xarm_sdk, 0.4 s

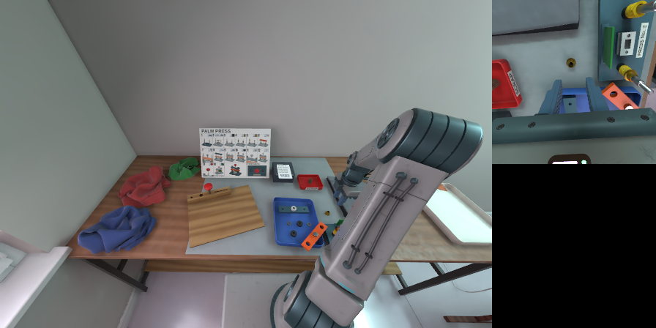R 456 -268 934, -1 0 -100, -100 1 1, 34. Base. Head 0 42. Camera 7 151 1554, 74 0 -67, 0 -100 0
arm.set_servo_cartesian([456.4, -268.3, 933.9, 179.6, -0.1, -90.8])
arm.set_gripper_position(264)
base.move(0.0, 0.0, 0.0)
head.move(0.1, 42.0)

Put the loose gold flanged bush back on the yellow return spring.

arm.set_servo_cartesian([463.9, -264.8, 854.2, 179.9, 0.0, -90.7])
